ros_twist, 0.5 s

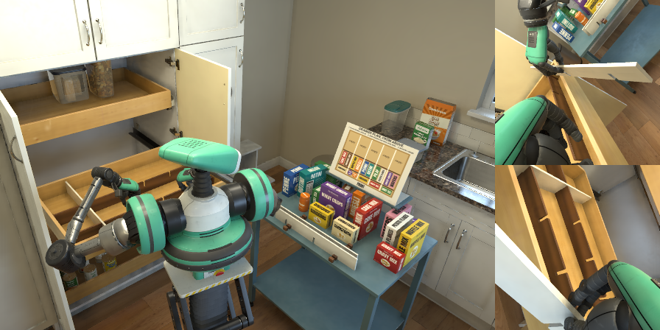R 460 -104 1083, 29 -21 -93, 71 70 6, 3, tips 15 36 124, 24 53 126, 5 54 125, -10 43 56, -22 42 51. L 390 171 1136, 21 4 -98, -17 99 0, 13, tips 15 -27 124, 15 -66 125, 7 -43 74, -10 -41 66, -21 -39 60. Base. Camera -1053 428 2153, 75 -42 -50, -47 -88 4

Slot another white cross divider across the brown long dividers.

right_twist: {linear: {x: 0.000, y: 0.000, z: 0.000}, angular: {x: 0.00, y: 0.00, z: 0.00}}
right_gripper: {position: 0.000}
right_thumb: {thumb_x: 0.000, thumb_y: 0.000, thumb_z: 0.000}
right_index: {index_x: 0.000, index_y: 0.000, index_z: 0.000}
right_middle: {middle_x: 0.000, middle_y: 0.000, middle_z: 0.000}
right_ring: {ring_x: 0.000, ring_y: 0.000, ring_z: 0.000}
right_little: {little_x: 0.000, little_y: 0.000, little_z: 0.000}
left_twist: {linear: {x: 0.000, y: 0.000, z: 0.000}, angular: {x: 0.00, y: 0.00, z: 0.00}}
left_gripper: {position: 0.013}
left_thumb: {thumb_x: 0.000, thumb_y: 0.000, thumb_z: 0.000}
left_index: {index_x: 0.000, index_y: 0.000, index_z: 0.000}
left_middle: {middle_x: 0.000, middle_y: 0.000, middle_z: 0.000}
left_ring: {ring_x: 0.000, ring_y: 0.000, ring_z: 0.000}
left_little: {little_x: 0.000, little_y: 0.000, little_z: 0.000}
cmd_vel: {linear: {x: 0.164, y: 0.016}, angular: {z: 0.284}}
